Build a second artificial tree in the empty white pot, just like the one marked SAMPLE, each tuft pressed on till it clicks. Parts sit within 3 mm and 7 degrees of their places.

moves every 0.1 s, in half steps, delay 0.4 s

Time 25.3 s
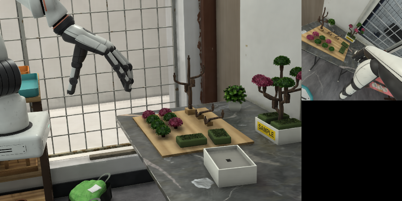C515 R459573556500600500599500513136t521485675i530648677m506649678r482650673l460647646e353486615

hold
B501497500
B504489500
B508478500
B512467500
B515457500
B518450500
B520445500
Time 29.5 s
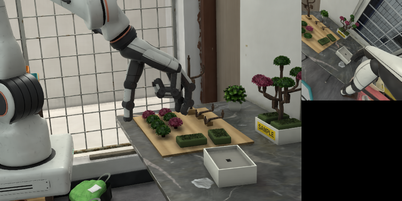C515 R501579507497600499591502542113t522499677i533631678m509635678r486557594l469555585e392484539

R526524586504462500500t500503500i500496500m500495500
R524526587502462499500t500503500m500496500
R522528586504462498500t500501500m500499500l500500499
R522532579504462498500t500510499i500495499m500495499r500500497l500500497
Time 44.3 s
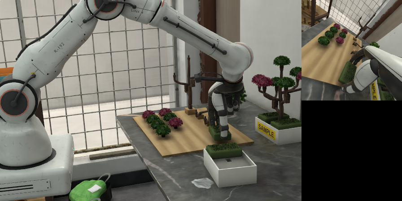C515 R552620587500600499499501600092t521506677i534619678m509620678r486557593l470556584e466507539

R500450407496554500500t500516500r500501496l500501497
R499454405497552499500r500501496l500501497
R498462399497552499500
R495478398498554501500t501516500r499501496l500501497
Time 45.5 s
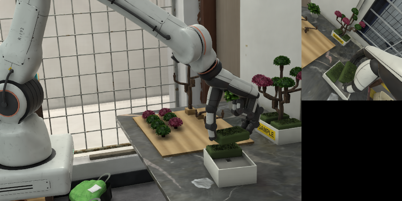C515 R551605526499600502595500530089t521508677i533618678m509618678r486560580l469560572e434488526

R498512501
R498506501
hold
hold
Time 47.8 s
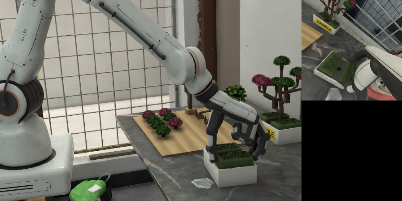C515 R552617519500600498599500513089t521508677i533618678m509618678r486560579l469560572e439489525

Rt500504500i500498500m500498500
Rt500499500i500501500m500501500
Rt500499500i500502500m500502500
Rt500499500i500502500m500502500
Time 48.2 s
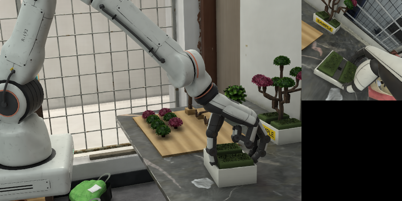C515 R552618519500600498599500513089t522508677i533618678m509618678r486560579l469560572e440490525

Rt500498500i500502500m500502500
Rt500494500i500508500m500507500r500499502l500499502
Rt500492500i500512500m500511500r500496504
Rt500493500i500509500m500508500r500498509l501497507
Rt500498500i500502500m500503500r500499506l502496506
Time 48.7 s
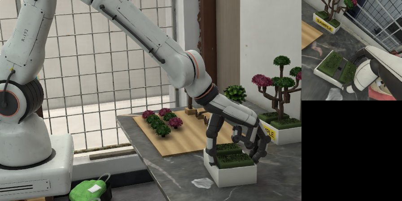C515 R552618519500600498599500513094t522506677i534621678m509621678r486560579l469560572e440490525

Rt500503500r500500504l501498507
Rt500505500r500500503l501499505
Rr500500503l500501504
Rr500500503l500500502
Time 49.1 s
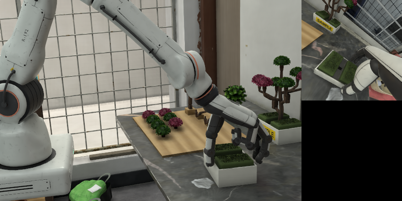C515 R552619519500600498599500513112t521497677i534632678m509631678r486557587l469556579e440490525

R498496501r500500503l500500501
R498480501t500501500r500500503
R498462501
R499448510503500501500
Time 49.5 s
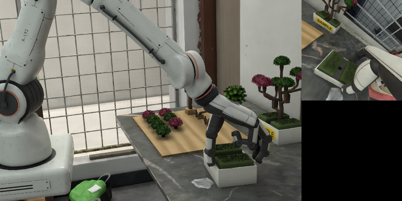C515 R552619519500600498599500513107t522502677i534631678m509631678r486557591l470556584e440490525

R497444524507500501500t500503500i500499500m500497500
R497442549514498501500t500508500i500493500m500492500
R494444574522496504500t500512500i500490500m500488500
R491456589528496505500t500512500i500490500m500488500
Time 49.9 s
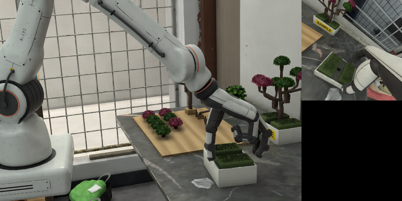C515 R552612520500600499599500513107t522503677i534631678m509630678r486557594l470555584e436488526

R491468596531496506500t500511500i500490500m500488500
R491474601531496506500t500510500i500489500m500488500
R491476601530496504500t500509500i500489500m500488500
R490480603530496504500t500509500i500488500m500488500
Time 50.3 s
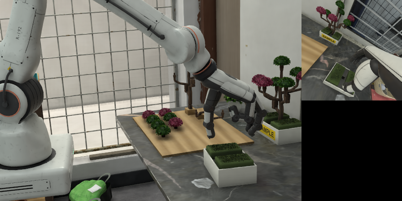C515 R551601535498599513599500515084t522514677i534620678m509618678r486557594l470555584e431486528

R489486601530498504500t499509500i500487500m500488500
R491490601528498505500t500509500i500487500m500494500
R489490601528498505500t500510500i500493500m500495500
R492490602527498504500t500499500m500499500
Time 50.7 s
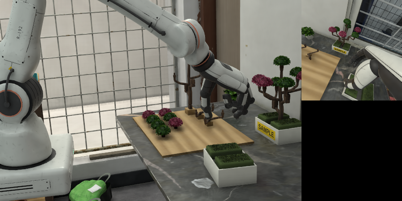C515 R549596558494594533598500518056t522527677i534606678m509602678r486557594l470555584e431486530

R490490603525498505500t500503499i500496499m500495499r500500499l501500499
R488492604525498505500t500502500i500498500m500498500r499500500l501500500
R489496606528498505500t500505500r499500500l500500501
R491500605528498505500t500504500r500500501l500500501
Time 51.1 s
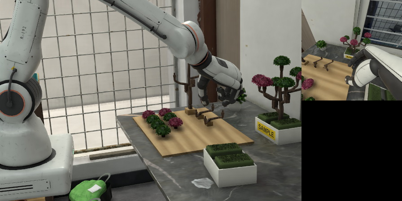C515 R547593581490586550598500520037t522536677i534594678m509594678r486557594l470555584e434487533

R490500603528498505500t500505499i500497499m500498499r500500499l500500499
R489500601528498505500t500501500i500500499m499500500r501500500l501500500
R492502602528498505500
R490504603528498505500m500501501l500500501
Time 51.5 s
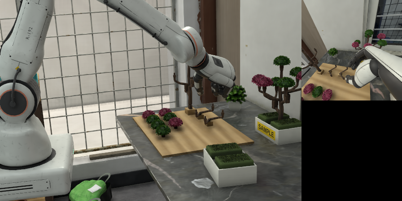C515 R545591606485575564598501522031t522540677i534592678m509592678r485557594l470555585e439489537

R487506598526500506500
R488506591525500505500i500500501r499500500
R487506577521500505500
R489508559515500503500
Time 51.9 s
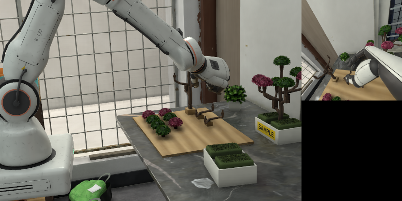C515 R543591629480561577597500525030t522541676i534592677m509592678r486557594l470555585e446494544

R490510537
R493508517503502501500
hold
hold
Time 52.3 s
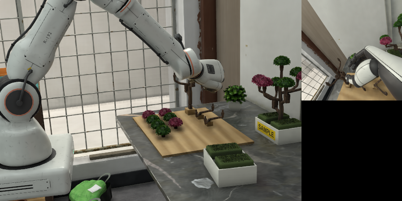C515 R541592647477548584596500526030t522541677i534592678m509592678r486557594l470555585e452498551

hold
hold
hold
hold
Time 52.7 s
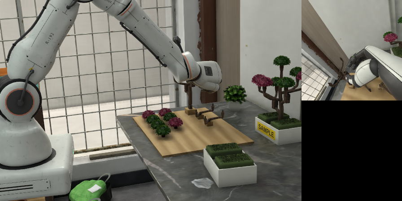C515 R540593649477547585597500526030t522541677i534592678m509592678r486557594l470555585e452499552

R500498496
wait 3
R490508515
R484516529
R486518533
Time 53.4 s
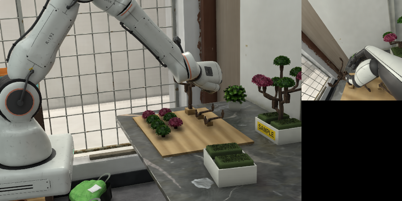C515 R541593649477547585597500525030t522541677i534592678m509592678r486557594l470555585e452499552

R491512525502500499500
R492510518
R492508511
R495502507
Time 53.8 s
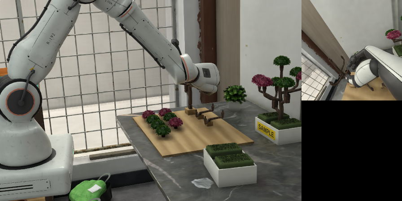C515 R539596654477547585597500526030t522541677i534592678m509592678r486557594l470555585e453500555

R496500502
hold
hold
R499496498
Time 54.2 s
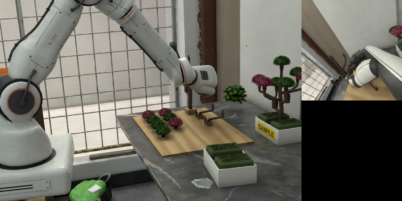C515 R537598657477547585597500526030t522541677i534592678m509592678r486557594l470555585e454502557

Rt500505500i500494500m500494500
hold
Rt500504500i500493499m500494499
Rt500504500i500493499m500494499
Rt500504500i500494500m500495500
Rt499504500i500496500m500495500
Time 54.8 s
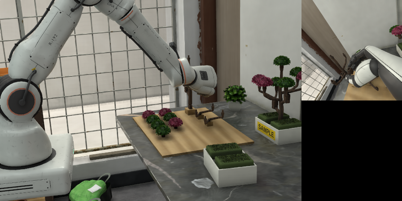C515 R537599658477547585597500526024t522543677i534589679m509589678r486557594l470555585e454502557

Rt500501500i499500500m500500499
Rt500507498i499498499m500498499r500500498l501500498
Rt501513496i499495498m500496498r500500496l501500496
Rt501515495i499493497m499493497r500500496
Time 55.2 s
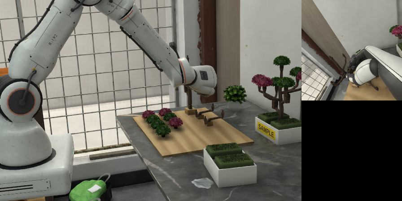C515 R537598658477547585597500526014t522547677i534582678m509582678r486557594l470555585e454502557

R500498496503500501500t501513496r500500496l501501496
R501498488507500501500t501514496i499492498m499492497r500500496l501501496
R501494486508500502500r500501496
R501486488508500502500r500501496l500501497
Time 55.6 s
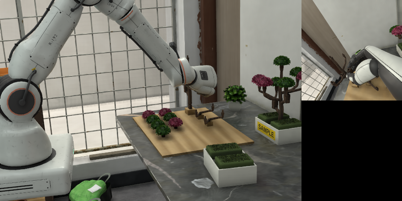C515 R537598658477547585597500526012t522549676i534581678m509582678r486557591l470556582e454502557

R501474493r500501496l500501497
R499462494
R497464495r500501497l500501497
R496480497
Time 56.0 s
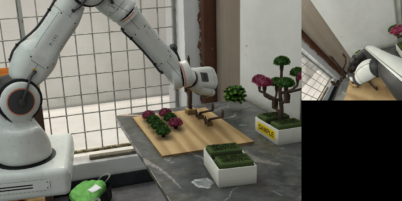C515 R538598656477543587597500525011t521549676i534581678m508582678r486557586l470557578e455502556

Rr500502498l500501498
hold
Rr499502499l500501499
R501486488
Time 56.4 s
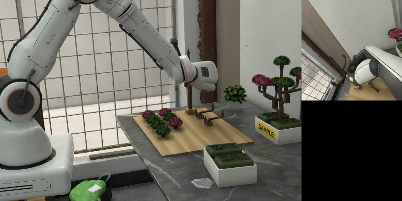C515 R538591655477542588597500525011t521549676i534581678m508581678r486558582l469558574e452500554

R503464476
R506452451
R508452423
R513460402503498501500
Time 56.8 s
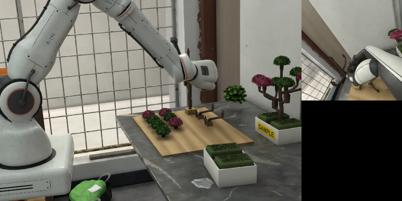C515 R538591655477542588597500526011t521549676i534581678m508581678r486560580l469559572e452499554

R511468394
R509476391
R508478389503498501500
R511484390
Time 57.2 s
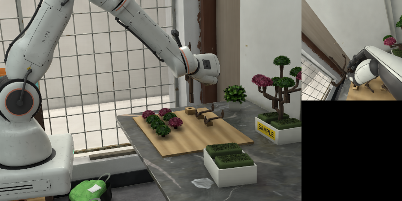C515 R540582643478542588597500525011t521549676i534581678m508581678r485560580l469560572e447494546

R514486388
R514488388501498502500
R513488386503498501500
R515490385503498501500
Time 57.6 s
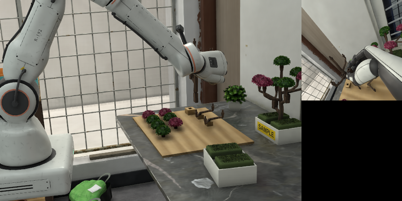C515 R542577619477540589597500525011t521549676i534581678m508581678r485560580l469560572e445492537

R512490384503500501500
R510490383
R511490385501502502500
R511490387500504500500t502514496i498492497r500501499
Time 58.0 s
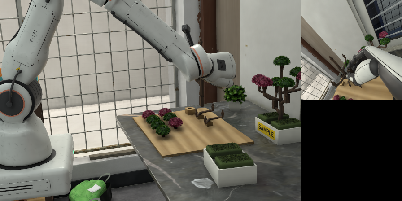C515 R545575595477539589597500525011t521549676i534581678m508581678r485560580l469560572e445492529

R507488387498506501500
R504492386496508500500
R504502391496508500500
R506512390496508500500
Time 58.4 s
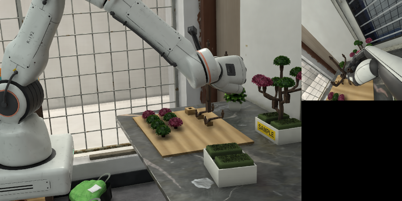C515 R547573570479538590597500522011t521549676i534581678m508581678r485560580l469560572e446493521

R509518391495506498500
R512524391495504498500
R511536399496504500500
R507548417
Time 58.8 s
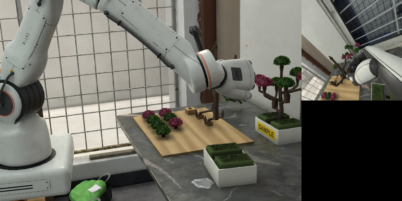C515 R549572546485540590599501516011t521549676i534580678m508581678r486561579l469560572e446495513

R502552449498502501500
R499546478
R497534495
R498520501499500498500
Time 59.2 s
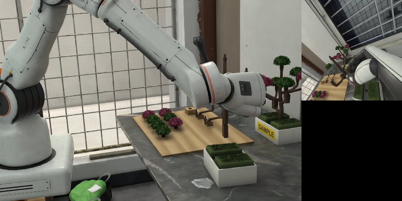C515 R551579523489544589599501512011t521549676i533580678m508581678r486561579l469560572e451501503

R498508501
R498502501
hold
hold
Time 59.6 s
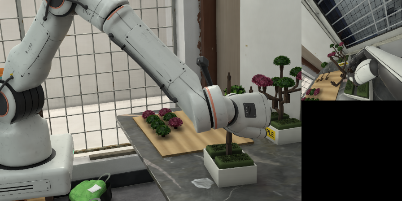C515 R551588518489544589599501512011t521549676i533580678m508581678r486561579l469560572e454504500

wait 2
R496498502
hold
R497498504
hold
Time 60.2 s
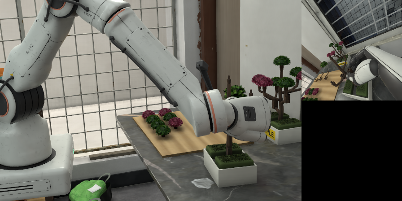C515 R551589518489544589599501511011t521549676i533580678m508581678r486561579l469560572e455505500

hold
hold
hold
R496500500
R496504502
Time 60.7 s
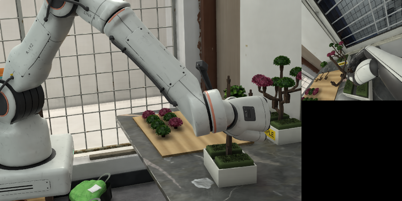C515 R551589519489544589599501511011t521549676i533580678m508581678r486561579l469560572e455504500

R498508501
R498508501
R498508501
hold
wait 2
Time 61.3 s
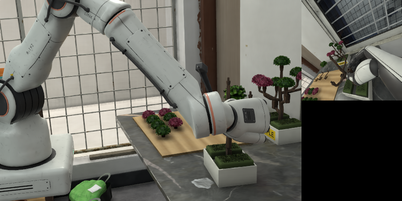C515 R551591519489544589599501512011t521549676i533580678m508581678r486561579l469560572e455505500

R496508502
R496520502
R498526501
R497522499
R497518499
